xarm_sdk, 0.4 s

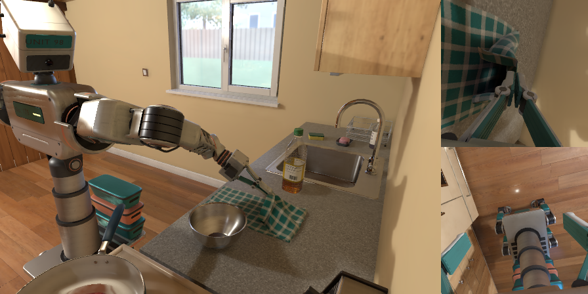R 419 17 1143, 0 0 -100, 0 -100 0, 144. L -250 797 1009, -21 81 -54, 0 56 83, 2. Camera 565 1110 1499, -79 -50 -35, -54 84 1
right.set_servo_cartesian([418.5, 17.5, 1143.1, 180.0, 0.1, -0.1])
right.set_gripper_position(849)
left.set_servo_cartesian([-250.5, 796.5, 1009.3, 123.2, -6.6, -170.0])
left.set_gripper_position(11)

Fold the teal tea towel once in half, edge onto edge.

right.set_servo_cartesian([418.4, 17.6, 1143.0, 180.0, 0.1, -0.1])
right.set_gripper_position(850)
left.set_servo_cartesian([-249.2, 703.2, 1002.9, 126.0, -6.4, -171.0])
left.set_gripper_position(6)
